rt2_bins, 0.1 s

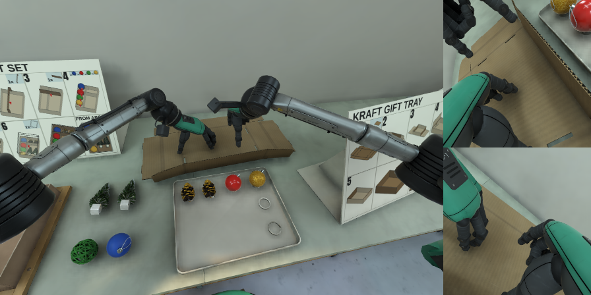R 567 -180 95, 3 0 -100, 100 -1 3, 59, tips 15 -5 125, 15 96 126, 6 43 74, -10 40 66, -22 39 60. L 588 -53 23, 0 0 -100, -4 100 0, 96, tips 15 10 124, 21 -102 125, 5 -110 125, -12 -104 122, -28 -101 104. Base. Head -14 38. Camera 145 -21 482, 67 -19 -72, -24 -97 3

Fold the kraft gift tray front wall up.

0 136 128 127 128 129 128 109 128 125 127 128 131 127 128 128 129 128 128 129 128 128 129 124 126 128 128 128 128 0 128 128 128 128 128 128 128 128 128 128 128 128 128 128 128 128 128 128 128 128
